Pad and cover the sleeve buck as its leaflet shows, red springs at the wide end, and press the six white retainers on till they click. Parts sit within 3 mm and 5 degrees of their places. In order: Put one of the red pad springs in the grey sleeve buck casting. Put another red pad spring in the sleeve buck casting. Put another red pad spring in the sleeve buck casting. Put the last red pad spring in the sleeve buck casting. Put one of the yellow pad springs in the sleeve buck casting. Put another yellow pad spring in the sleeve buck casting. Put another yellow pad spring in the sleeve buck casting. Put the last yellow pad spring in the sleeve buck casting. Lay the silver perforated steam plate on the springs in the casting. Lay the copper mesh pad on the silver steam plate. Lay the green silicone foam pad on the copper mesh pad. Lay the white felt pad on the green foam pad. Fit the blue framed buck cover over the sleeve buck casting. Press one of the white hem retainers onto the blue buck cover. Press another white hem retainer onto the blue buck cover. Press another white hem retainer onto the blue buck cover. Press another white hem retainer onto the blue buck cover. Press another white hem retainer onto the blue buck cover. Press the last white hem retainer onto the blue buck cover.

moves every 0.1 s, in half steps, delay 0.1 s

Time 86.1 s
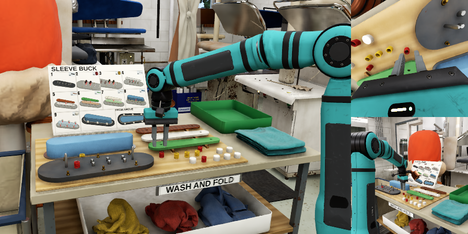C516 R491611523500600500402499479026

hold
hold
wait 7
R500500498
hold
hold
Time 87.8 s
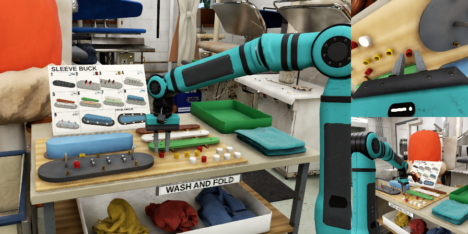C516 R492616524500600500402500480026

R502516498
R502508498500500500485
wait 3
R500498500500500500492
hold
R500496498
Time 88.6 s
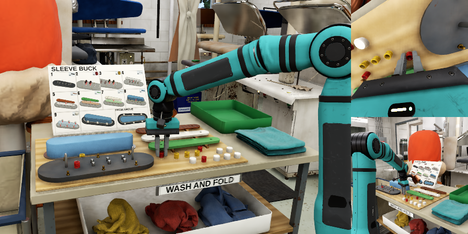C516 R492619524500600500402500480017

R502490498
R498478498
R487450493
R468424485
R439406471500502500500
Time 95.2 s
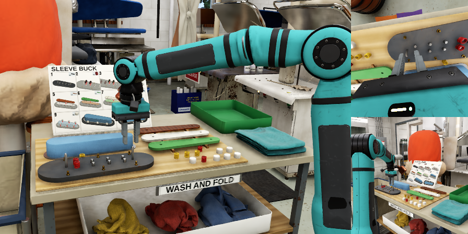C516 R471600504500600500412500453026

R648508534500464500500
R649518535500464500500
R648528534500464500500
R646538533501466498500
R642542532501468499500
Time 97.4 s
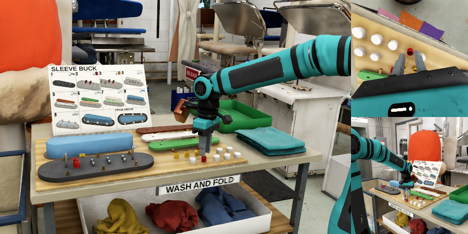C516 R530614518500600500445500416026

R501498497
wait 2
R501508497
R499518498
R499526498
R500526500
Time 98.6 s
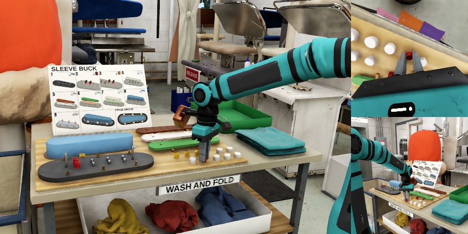C516 R529619517500600500445500416017

hold
R500498500500500500493
R500496500
R499490498
R498476497
R483450492
R461426487
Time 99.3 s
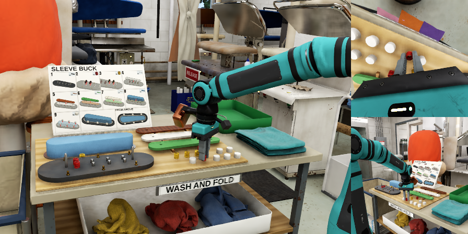C516 R529617517500600500445500416017

R426412479
R397416470
R369438461
R355464457
R347486456
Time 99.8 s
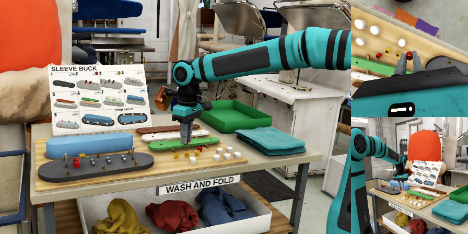C516 R509601512501600501445501416017

R345496456
R345500455
R345502455
R346508454
R347518456
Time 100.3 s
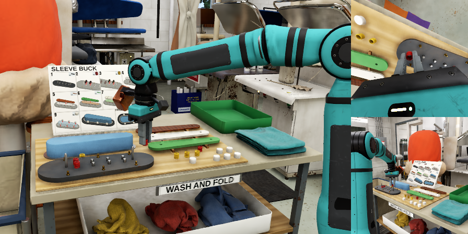C516 R476600502501600500445501416017

R350530456
R357538459
R377540465
R404536474
R441526483
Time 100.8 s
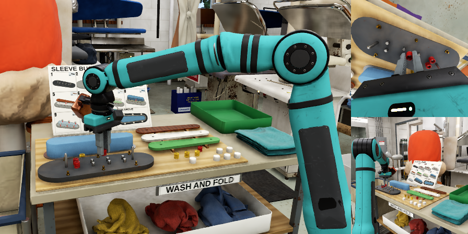C516 R446607494501600500445501416017

R471514492
R492504498
hold
hold
hold
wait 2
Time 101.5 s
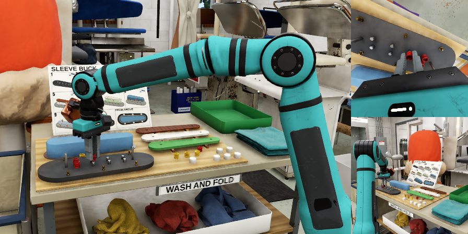C516 R440610492500600500445500416017

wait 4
R504496502
hold
hold
hold
R502500499
hold
R504504499
R503504501
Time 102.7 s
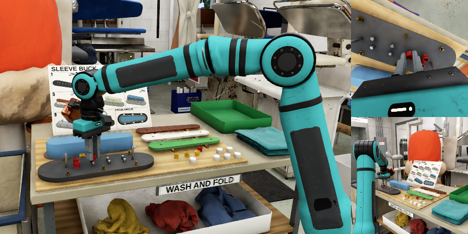C516 R440610492500600500445500416017

R503510501
R503512501
R503516501
R503516501
hold
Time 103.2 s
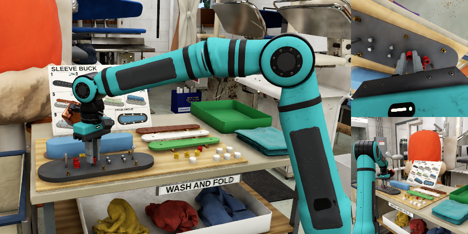C516 R440613492500600500445500416017

hold
hold
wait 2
R503498501500500500515
R503498501500500500509
hold
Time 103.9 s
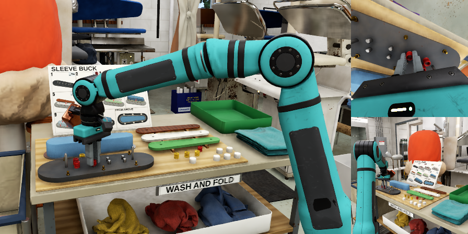C516 R440615492500600500445500416018

hold
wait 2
R502492499
R502484499
R503464501
R507438503
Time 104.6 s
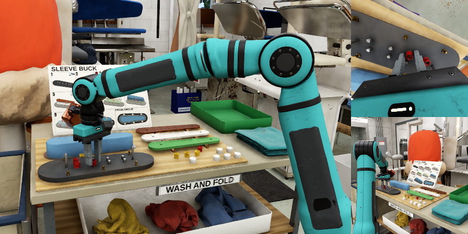C516 R440613492500600500445500416026

R521424510
R543430522
R574452540
R605472558
R627488570
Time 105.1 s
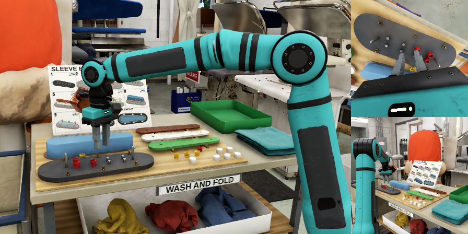C516 R448601497500600500445500416026

R641494577
R645498580
R648498580
R647502578
R647508578
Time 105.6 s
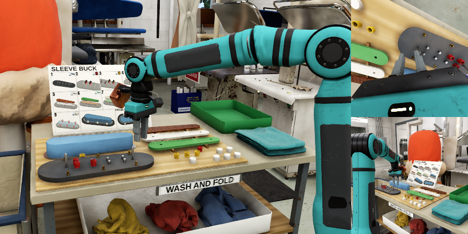C516 R478600513500600499445499416026

R645518579
R646530581
R645538579502500499500
R644544578
R630544570
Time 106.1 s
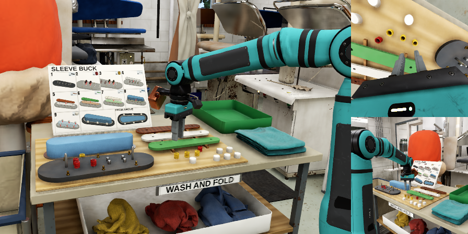C516 R509606530499600499445499417026

R608540558
R575532541
R544520523
R521512510
hold
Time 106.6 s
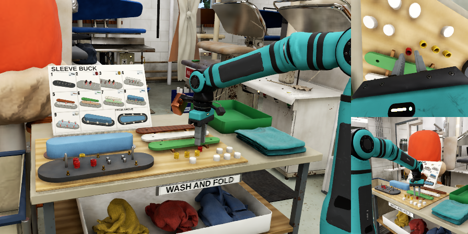C516 R527613541500600500445499417026

hold
hold
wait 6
R498498497
hold
hold
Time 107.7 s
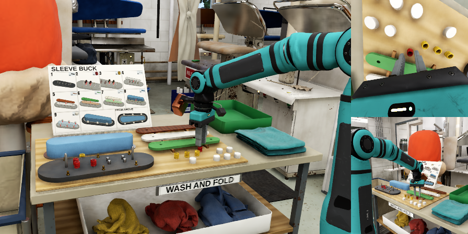C516 R528614541500600500445500417026

hold
hold
R501508497
R501518497
R501526497
R499524498
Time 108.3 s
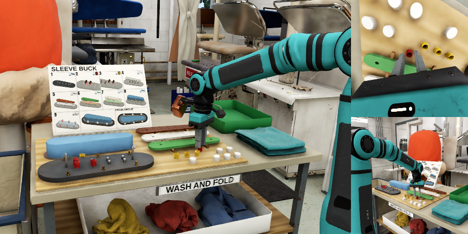C516 R528616541500600500445500417026

R501516497
R501508497500500500485
hold
hold
hold
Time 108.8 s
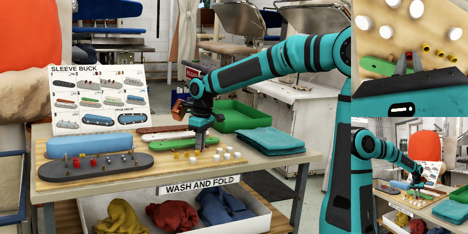C516 R527619540500600500445500417017

hold
R502498499500500500493
R502496499
R502490499
R498476497
R486450493
R469424485
R440408470
R411408456
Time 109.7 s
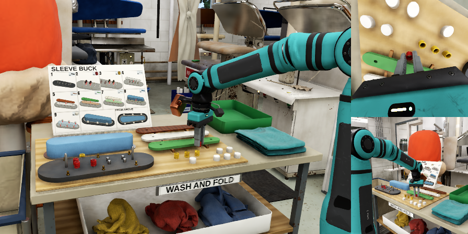C516 R525612540500600500445500417017

R386428443
R373454437
R365478433
R363492432
R361498433
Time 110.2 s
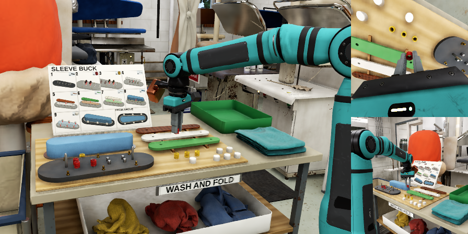C516 R502598529501600500445501416017

R363500432
R363502432
R363504432
R362514435
R362524434
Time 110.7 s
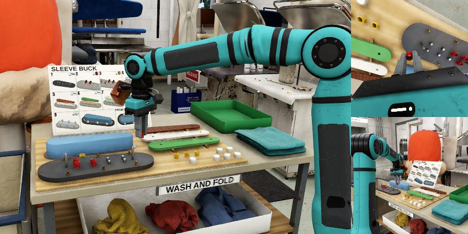C516 R472599514501600500445501416017

R366536437
R374542439
R395542449
R420538461
R454526477
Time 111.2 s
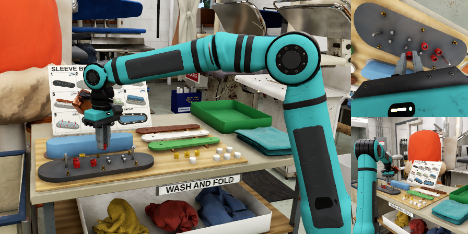C516 R444606501501600500445501416017

R477514491
R493506497
hold
hold
hold
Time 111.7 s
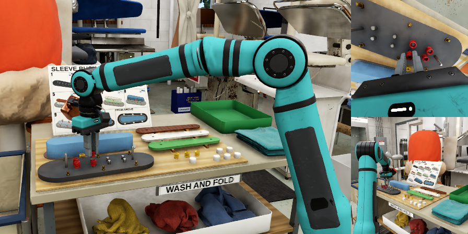C516 R437610498500600500445500417017

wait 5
R504496502
hold
hold
hold
R504498499
R503500498501500502500
R503504498
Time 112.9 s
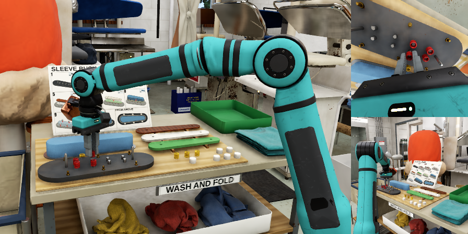C516 R438610498500600500445500417017

R502508499
R503512501
R501514502
R503516501
R503516501
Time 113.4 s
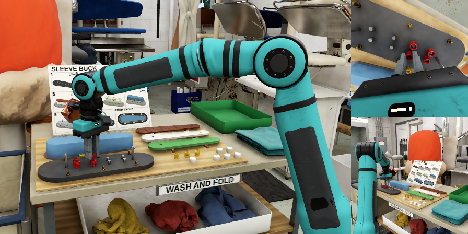C516 R438612498500600500445500417017

hold
hold
R503498501
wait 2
R503498501500500500515
R503496501500500500509
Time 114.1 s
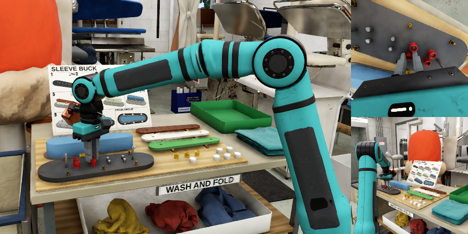C516 R438615498500600500445500417017

hold
hold
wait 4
R503492501
R503482501
R503470501
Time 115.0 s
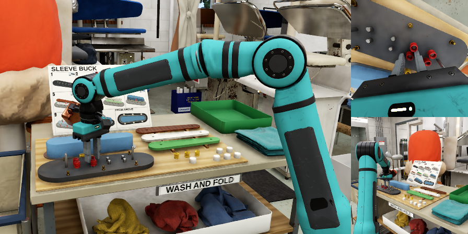C516 R438614498500600500445500417026

R503464501500502500500
R496468508500508500500
R486480522500518500500
R469494540500532500500
R456506559498548501500
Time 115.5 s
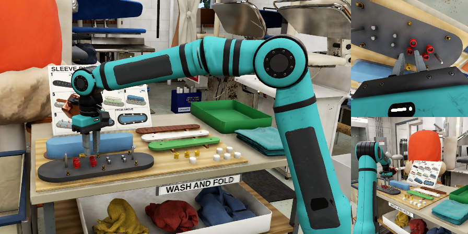C516 R437609499500600500441500419026

R450514566498554501500
R453522564500550500500
R466522547500538500500
R481516528502524501500
R494508513
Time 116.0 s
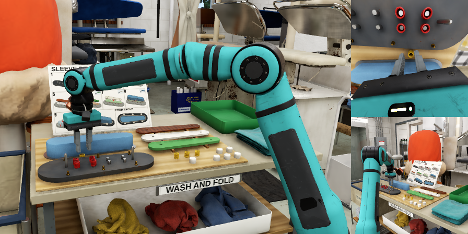C516 R426613512500600500416500445026

hold
R502500501500500500500
hold
R502498501
hold
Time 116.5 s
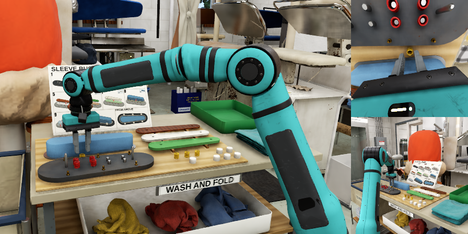C516 R426614513500600500415500448026

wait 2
R503508499
R502518497
R502526497
R501526498
R503516499
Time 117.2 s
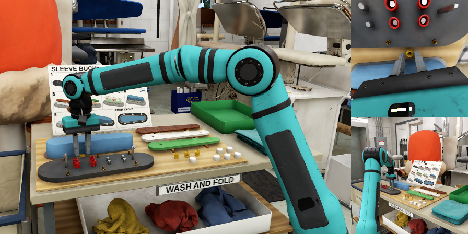C516 R426616513500600500415500448026

hold
hold
R502498501500500500485
R502498501
hold
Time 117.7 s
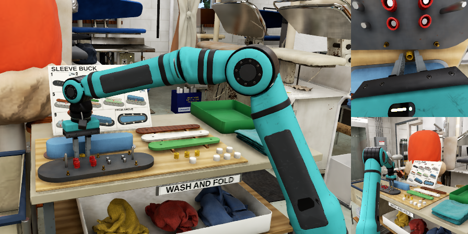C516 R426619513500600500415500448018

hold
R503496499
R503488499500500500492
R504476500
R512450496
R523430489
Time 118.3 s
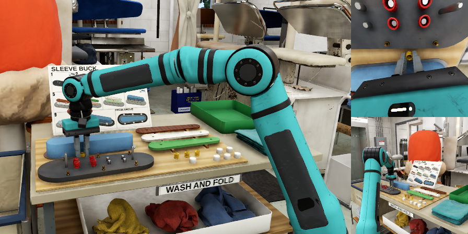C516 R426617513500600500415500448017

R547428473
R572442455
R594470443
R604494437
R596514442
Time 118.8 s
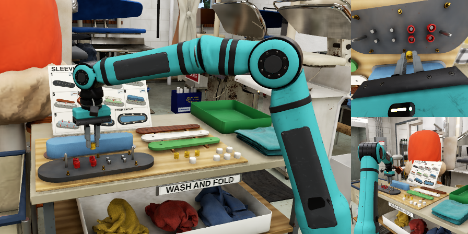C516 R439606505500600500415500448017

R577522453
R548520471
R525512485
hold
R506500499
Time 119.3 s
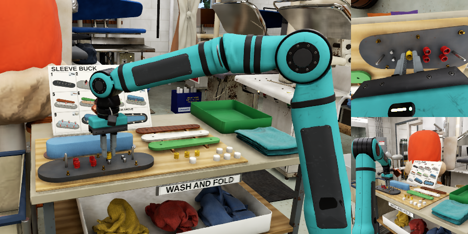C516 R451610497500600500415500448017

hold
hold
R503496499
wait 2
R503498499
R503500499
R503502499
R502506501
